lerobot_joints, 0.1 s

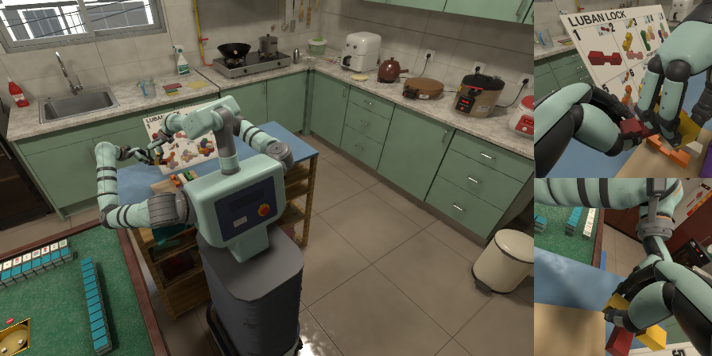R joints 100 24 -62 78 106 -73 39, 512 148 175, -11 10 -99, 51 86 3, 15, tips 14 25 104, 19 53 105, 3 54 104. L joints 56 42 -7 86 119 -104 49, 564 170 153, -33 -56 -76, -87 50 1, 16, tips 14 -24 104, 20 -51 105, 4 -52 105. Torso joints 206. Base. Camera -668 349 927, 65 -44 -62, -57 -82 -1
{"right_j1.pos": 99.9, "right_j2.pos": 23.7, "right_j3.pos": -61.7, "right_j4.pos": 77.9, "right_j5.pos": 106.0, "right_j6.pos": -73.0, "right_j7.pos": 38.6, "right_grip.pos": 19, "right_thumb_x.pos": 14.2, "right_thumb_y.pos": 25.1, "right_thumb_z.pos": 104.2, "right_index_x.pos": 19.3, "right_index_y.pos": 52.8, "right_index_z.pos": 105.2, "right_middle_x.pos": 3.3, "right_middle_y.pos": 53.6, "right_middle_z.pos": 104.4, "left_j1.pos": 55.6, "left_j2.pos": 41.6, "left_j3.pos": -6.8, "left_j4.pos": 86.0, "left_j5.pos": 119.1, "left_j6.pos": -103.9, "left_j7.pos": 49.2, "left_grip.pos": 19, "left_thumb_x.pos": 13.6, "left_thumb_y.pos": -23.6, "left_thumb_z.pos": 104.1, "left_index_x.pos": 19.7, "left_index_y.pos": -51.3, "left_index_z.pos": 105.3, "left_middle_x.pos": 4.1, "left_middle_y.pos": -52.1, "left_middle_z.pos": 104.6, "t1.pos": 206.2, "forward.pos": 0.0, "left.pos": 0.0, "turn_left.pos": 0.0}

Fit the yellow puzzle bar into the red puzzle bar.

{"right_j1.pos": 99.5, "right_j2.pos": 23.6, "right_j3.pos": -61.9, "right_j4.pos": 77.9, "right_j5.pos": 105.6, "right_j6.pos": -72.7, "right_j7.pos": 38.4, "right_grip.pos": 1, "right_thumb_x.pos": 18.7, "right_thumb_y.pos": 58.7, "right_thumb_z.pos": 87.4, "right_index_x.pos": 16.4, "right_index_y.pos": 29.5, "right_index_z.pos": 94.7, "right_middle_x.pos": 3.8, "right_middle_y.pos": 43.2, "right_middle_z.pos": 100.2, "left_j1.pos": 55.6, "left_j2.pos": 41.6, "left_j3.pos": -6.8, "left_j4.pos": 86.0, "left_j5.pos": 119.1, "left_j6.pos": -103.9, "left_j7.pos": 49.2, "left_grip.pos": 1, "left_thumb_x.pos": 18.6, "left_thumb_y.pos": -55.9, "left_thumb_z.pos": 89.2, "left_index_x.pos": 16.5, "left_index_y.pos": -28.9, "left_index_z.pos": 94.4, "left_middle_x.pos": 3.5, "left_middle_y.pos": -42.0, "left_middle_z.pos": 100.1, "t1.pos": 206.2, "forward.pos": 0.0, "left.pos": 0.1, "turn_left.pos": 0.0}
